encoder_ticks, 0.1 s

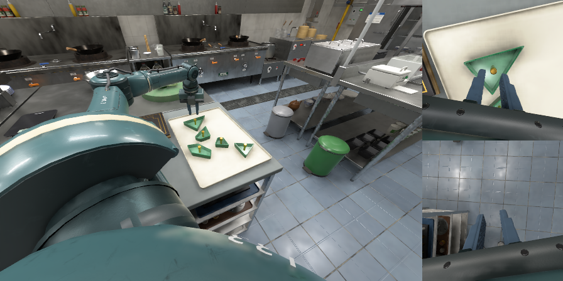R joints 109 55 -100 119 -100 79 -115, 477 -212 1018, 42 0 -91, 0 -100 0, 25. L joints 82 79 -86 68 84 -79 42, 439 629 907, 10 12 -99, 79 -62 1, 25. Torso joints 371. Base. Head 50 42. Camera 83 64 1305, 48 57 -67, 77 -64 0
3283,2671,914,3397,909,2945,740,25,2978,2946,1068,2826,3008,1152,2527,25,371,0,0,2048,2618,2525

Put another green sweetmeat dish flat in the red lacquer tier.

3283,2670,914,3396,909,2945,740,25,2962,2943,1064,2822,3013,1172,2528,25,371,0,0,2048,2618,2525
